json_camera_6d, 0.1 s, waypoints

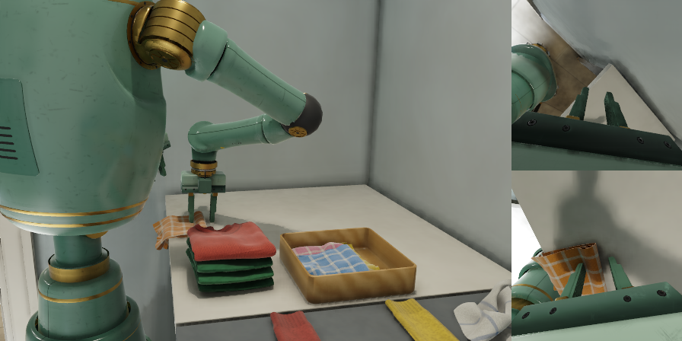R -142 123 1216, -6 97 22, 97 1 23, 43. L -290 12 1360, 13 86 49, 69 -43 58, 30. Base. Camera 1222, 1 -97 -24
{"right": {"position": [-0.142, 0.123, 1.216], "rotation": [-0.220, -0.229, 0.948, 0.974, 0.011, 0.228], "gripper": 0.043}, "left": {"position": [-0.290, 0.012, 1.360], "rotation": [-0.708, -0.261, 0.656, 0.693, -0.435, 0.576], "gripper": 0.030}, "base": [0.000, 0.000, 0.000]}

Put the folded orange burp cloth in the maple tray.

{"right": {"position": [-0.144, 0.125, 1.216], "rotation": [-0.219, -0.228, 0.949, 0.975, -0.001, 0.224], "gripper": 0.034}, "left": {"position": [-0.290, 0.012, 1.360], "rotation": [-0.709, -0.257, 0.657, 0.691, -0.439, 0.575], "gripper": 0.030}, "base": [0.000, 0.000, 0.000]}
